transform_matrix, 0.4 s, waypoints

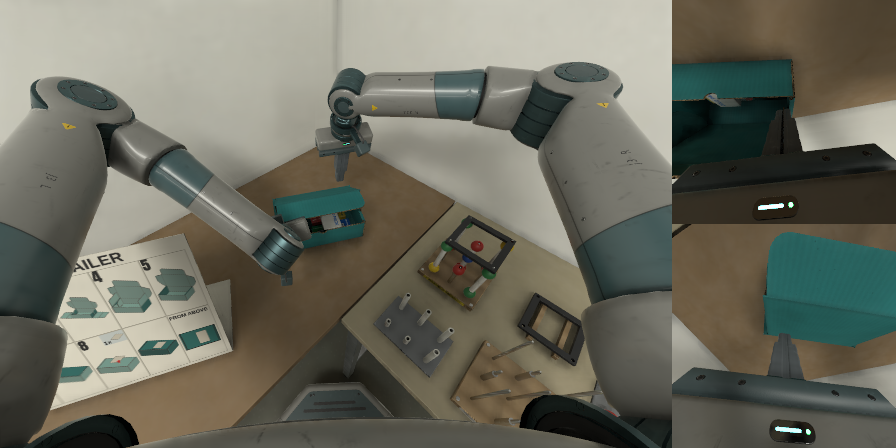R 694 -32 172, 24 5 -97, -22 97 -1, 0. L 578 135 100, 76 17 -62, -28 96 -9, 2. Base. Head -2 50. Camera 134 -2 626, 64 -2 -77, -4 -100 0
right matrix: -0.945 -0.223 0.241 0.694 -0.217 0.975 0.050 -0.032 -0.246 -0.005 -0.969 0.172; gripper: 0.000
left matrix: -0.581 -0.282 0.763 0.578 -0.242 0.955 0.169 0.135 -0.777 -0.087 -0.623 0.100; gripper: 0.002
base: 0.000 0.000 0.000
head: -0.036 0.872

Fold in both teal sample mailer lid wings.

right matrix: -0.945 -0.226 0.238 0.697 -0.221 0.974 0.049 -0.010 -0.243 -0.006 -0.970 0.138; gripper: 0.002
left matrix: -0.590 -0.287 0.755 0.578 -0.246 0.954 0.170 0.136 -0.769 -0.086 -0.634 0.098; gripper: 0.000
